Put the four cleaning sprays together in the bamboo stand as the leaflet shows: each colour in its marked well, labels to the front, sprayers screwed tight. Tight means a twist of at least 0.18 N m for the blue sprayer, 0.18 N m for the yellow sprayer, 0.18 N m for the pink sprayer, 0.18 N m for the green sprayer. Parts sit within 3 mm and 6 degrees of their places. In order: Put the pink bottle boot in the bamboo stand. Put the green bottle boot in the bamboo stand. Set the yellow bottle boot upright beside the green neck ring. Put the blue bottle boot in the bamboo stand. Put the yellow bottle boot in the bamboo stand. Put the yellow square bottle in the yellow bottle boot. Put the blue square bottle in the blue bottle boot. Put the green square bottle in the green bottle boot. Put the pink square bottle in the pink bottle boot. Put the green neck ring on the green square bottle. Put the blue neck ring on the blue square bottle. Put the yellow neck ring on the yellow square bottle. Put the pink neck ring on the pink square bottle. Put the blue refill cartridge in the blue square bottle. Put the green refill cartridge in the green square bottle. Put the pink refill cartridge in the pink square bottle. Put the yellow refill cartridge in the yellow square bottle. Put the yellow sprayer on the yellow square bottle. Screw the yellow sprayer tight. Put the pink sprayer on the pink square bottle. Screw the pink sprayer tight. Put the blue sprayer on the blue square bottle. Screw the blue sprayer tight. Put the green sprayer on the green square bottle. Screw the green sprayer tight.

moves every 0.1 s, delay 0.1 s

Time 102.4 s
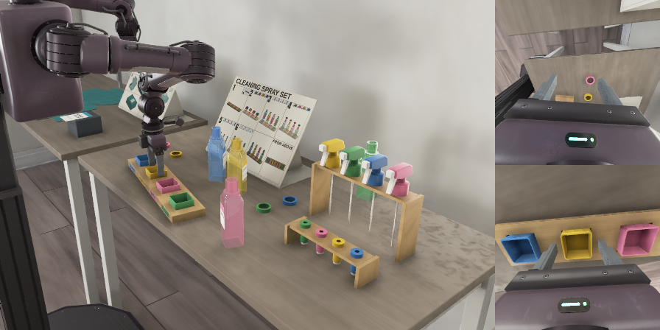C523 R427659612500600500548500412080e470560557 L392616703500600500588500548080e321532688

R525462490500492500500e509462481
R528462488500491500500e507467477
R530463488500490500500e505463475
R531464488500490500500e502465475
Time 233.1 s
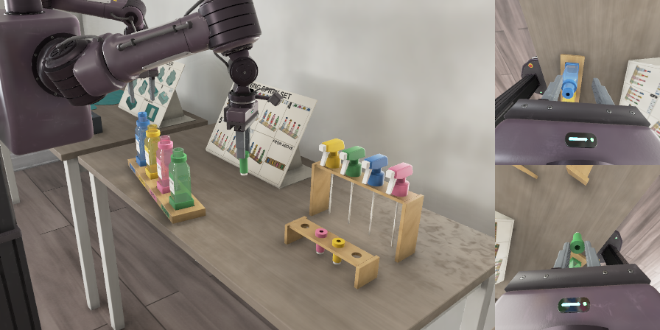C523 R494616539500600500470500405027e493525468 L412616651500600499588501547058e342529634

R458476521e492479525
R457480522e490478528
R456486522e490482531
R455492523e492490534
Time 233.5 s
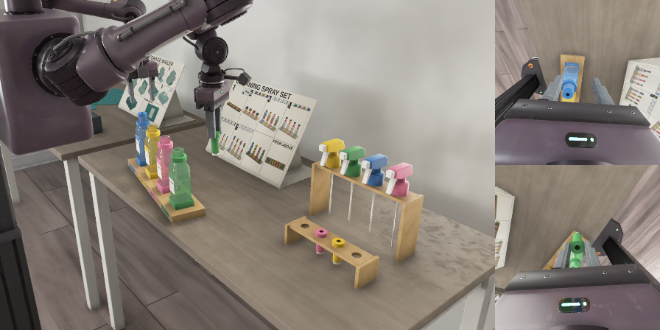C523 R475608550501600500470500405027e489515480 L412616651500600500588501547058e342529634

R454497523e493497537
R459501521e493499535
R468503516e493500529
R478503510
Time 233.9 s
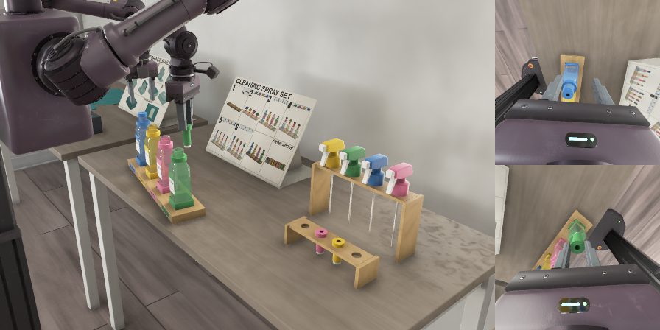C523 R459607558500600500470500405027e486514492 L412616651500600499588501547058e342529634

R488503504
R496502500500500500500
hold
hold
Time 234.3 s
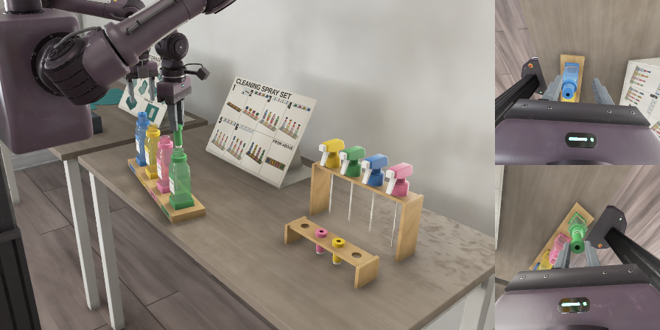C523 R454609561500600500470500405027e484514497 L412616651500600499588501547058e342528634

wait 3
R500500498
hold
R500500498
hold
hold
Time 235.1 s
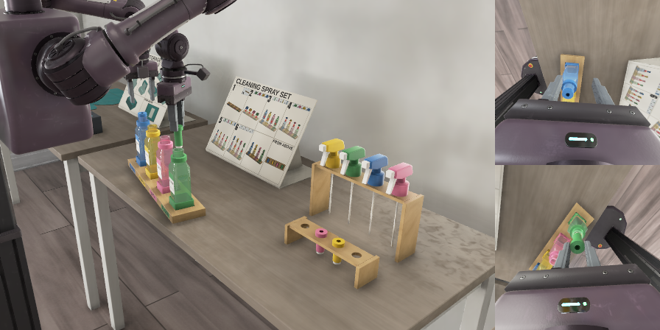C523 R454609561500600499470500405027e485514497 L412616651500600499588501547058e342529634

R500499498
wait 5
R498501499
R497503499
R498506499
R499509499
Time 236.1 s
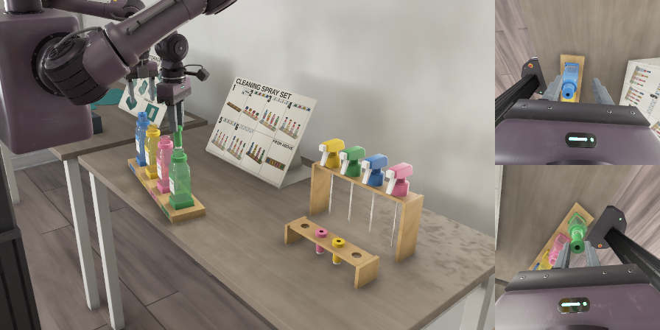C523 R454610561500600499470500405027e485515498 L412616651500600499588501547058e342529634

R500514499
R500520499
R500523498
R500521498
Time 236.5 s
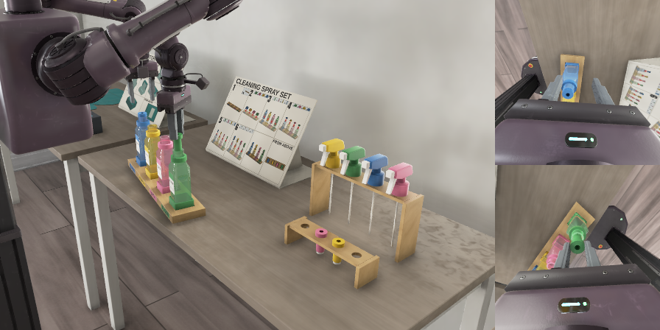C523 R454618561500600499470499405027e486520501 L412616651500600499588501547058e342529634

R499514499
R499507498
R500502498
hold
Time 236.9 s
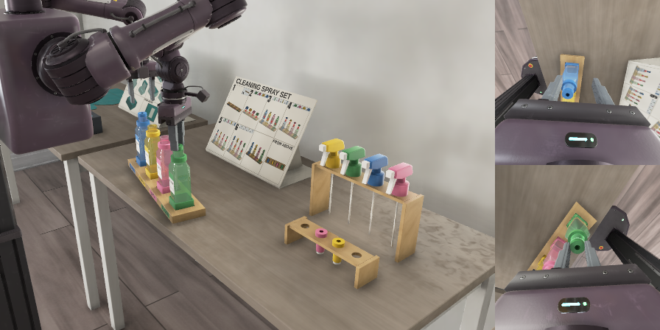C523 R454623561500600499470500405027e487522502 L412616651500600499588501547058e342529634

hold
R500499499500500500523
hold
hold
hold
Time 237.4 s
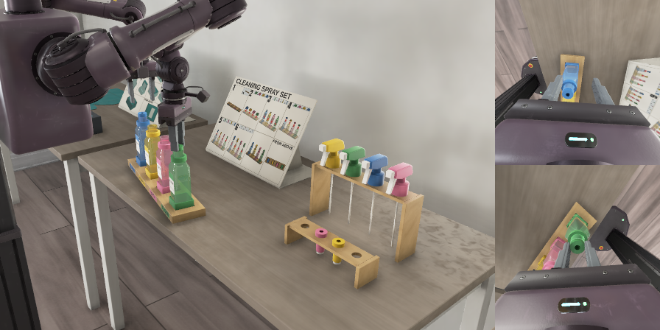C523 R454623561500600499470499405027e487522503 L412616651500600499588501547058e342529634

hold
R500500498
hold
hold
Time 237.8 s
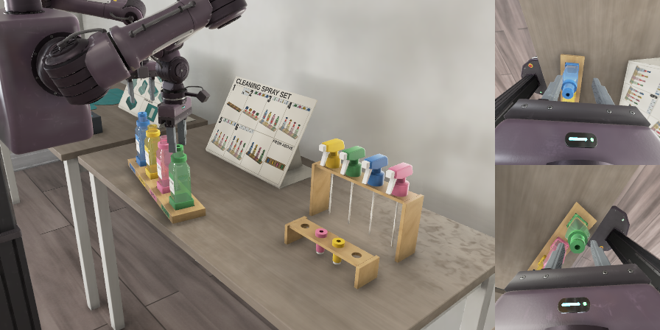C523 R454623561500600499470499405050e487522502 L412616651500600499588501547058e342529634

R500497498
R501487497
R505477495e498487488
R518479487e501487477
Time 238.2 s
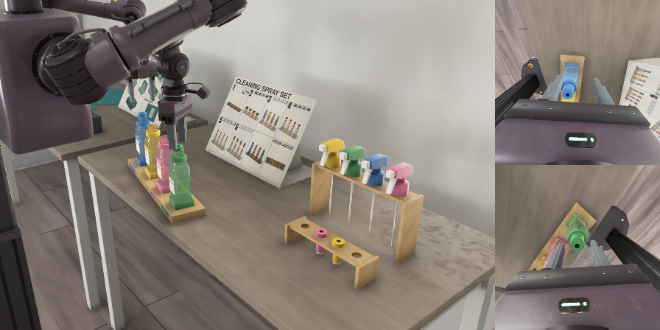C523 R454620560500600499470500405050e487521501 L412616651500600499588501547058e342529634

R533486479
R543494473
R545501471
R544509472e507507467
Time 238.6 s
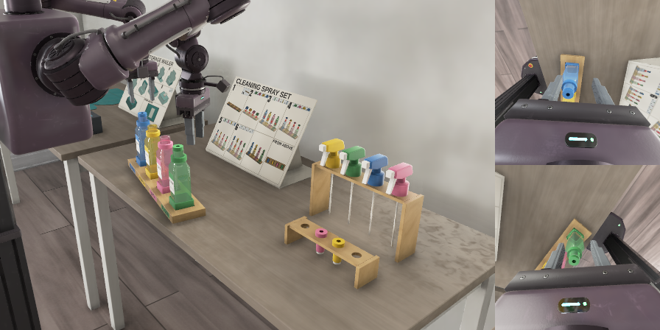C523 R472615550500600500470500405050e490519483 L412616651500600499588500547058e342529634

R543515473e506509472
R542519474e506512474
R542521474
R542521474500500500500e506521478
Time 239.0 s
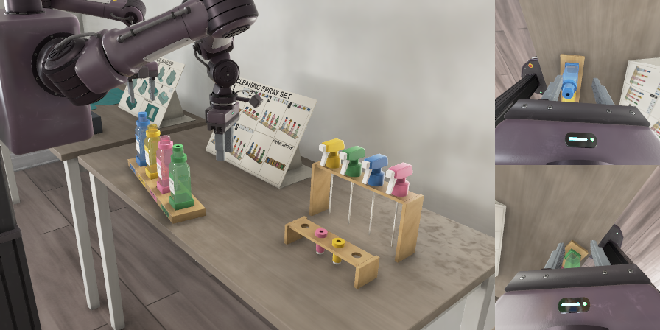C523 R489622540500600500470500405050e492522473 L412616651500600499588501547058e342529634

R543521473e506523479
R542521473e505524481
R542521474
R542521474e502518488
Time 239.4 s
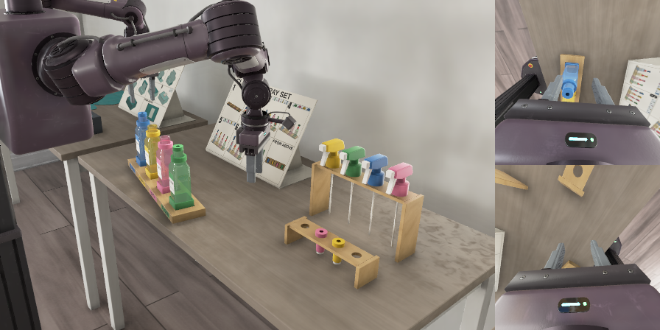C523 R511633527499600500470499405050e494534461 L412616651500600500588501547058e342529634

R541520474e502518491
R541520474e503521496
R542521474e503519500
R542521474e503515504
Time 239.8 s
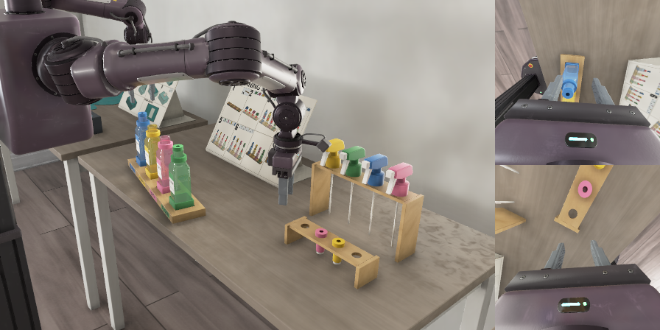C523 R528641517499600500470499405050e495540458 L412616651500600500588500547058e342529634

R540520475e504517509
R532516480e504514509
R524512485
R514507491
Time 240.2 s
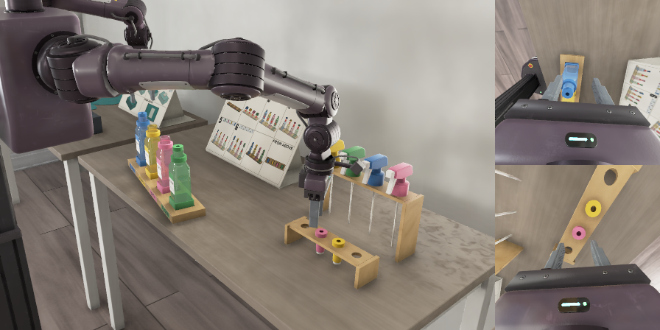C523 R544650507499600500470499405050e496547460 L412616651500600500588500547058e342528634

R506503496
R502499499
hold
R499499499
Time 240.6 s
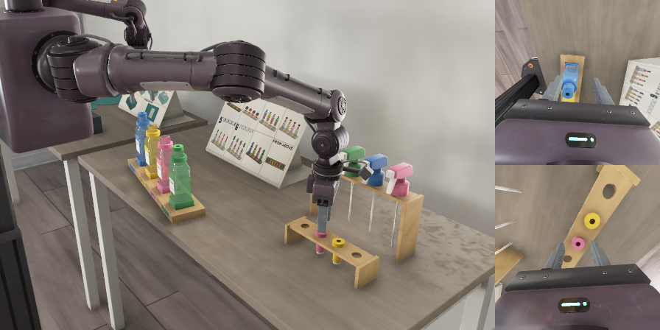C523 R547651506499600500470500405050e497549462 L412616651500600500588501547058e342528634

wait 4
R498499500
R497499500
hold
hold
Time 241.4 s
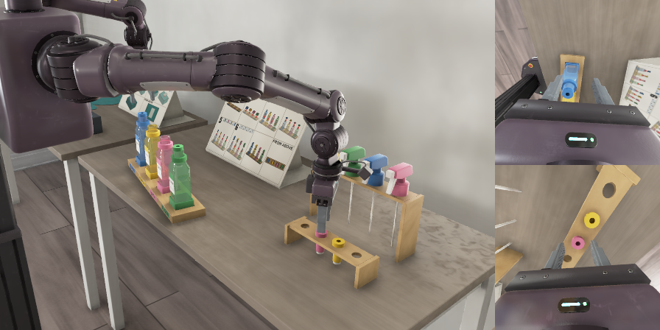C523 R547651506500600500470500405050e497549461 L412616651500600500588501547058e342528634

R499499500
hold
R498502500
R496507500501499499500
R496510499
R498510499
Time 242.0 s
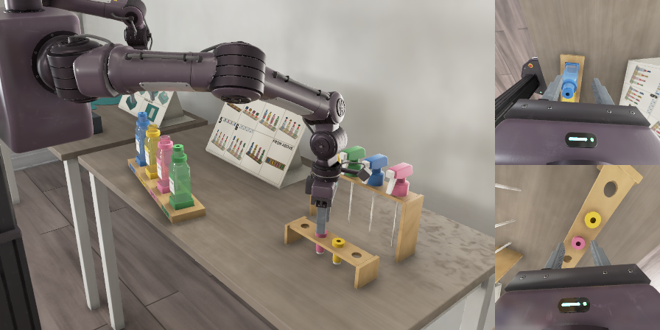C523 R546654506500600500471500404050e497550461 L412616651500600499588501547058e342528634

R499507500
R499505500
R499503500
hold
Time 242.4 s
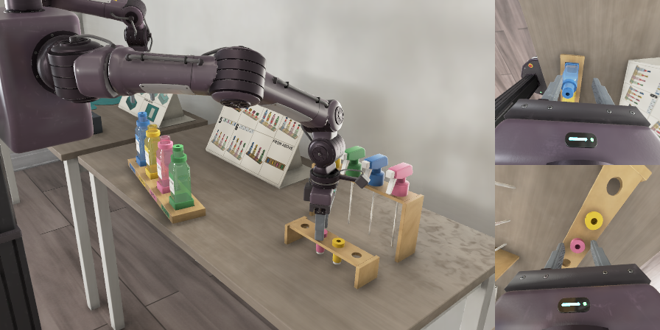C523 R546657506500600500471500404050e497551462 L412616651500600500588501547058e342528634

hold
hold
R499499499500500500471
hold
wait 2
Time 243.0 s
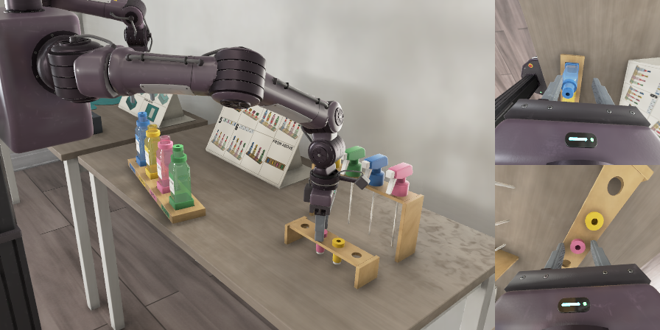C523 R546657506500600500471501404039e497551462 L412616651500600500588501547058e342528634

hold
hold
R499491499
R499476499
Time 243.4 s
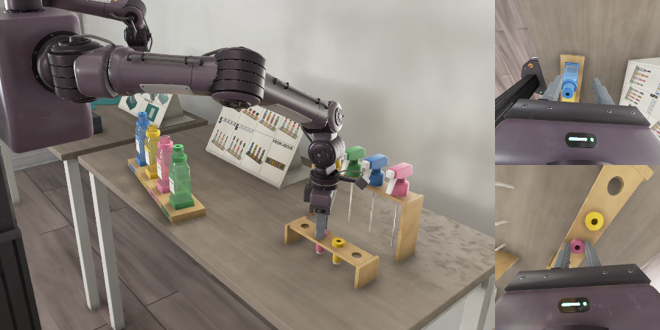C523 R546657506500600500471500404028e497551461 L412616651500600500588501547058e342528634

R497464501500500500490
R494457503
R486461509
R473472519
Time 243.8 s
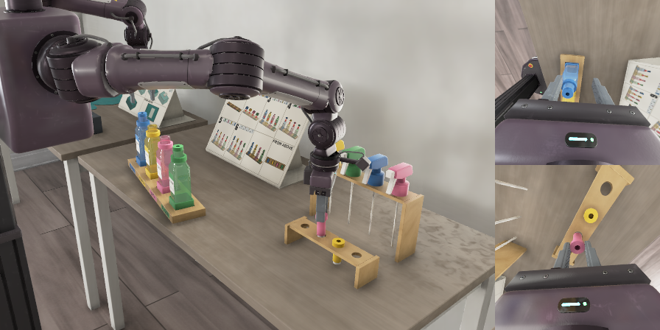C523 R546643506501600501471501404028e496546457 L412616651500600500588501547058e342528634

R464479527e500490504
R460481530e501491508
R459481530e501492508
R460480530e501487512
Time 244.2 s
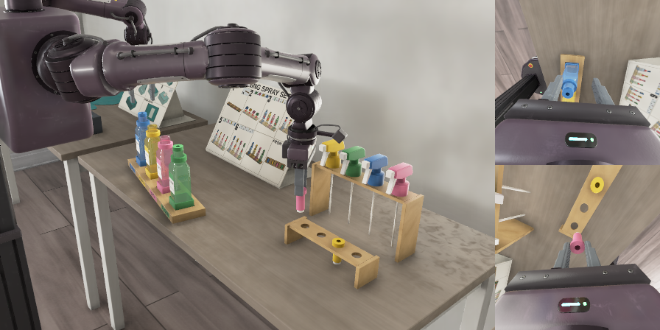C523 R531633517501600500471500404027e495541456 L412616651500600500588501547058e342528634

R460480529e501483517
R459481529e501482522
R460481530e500481524
R460480530e499482526
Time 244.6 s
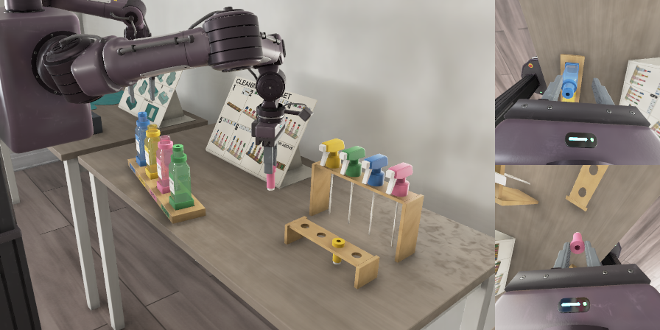C523 R511623532501600500471500404027e495532464 L412616651500600500588501547058e342528634

R459481529e497480528
R460481529e495478530
R460480529e493478531
R460480529e492481533
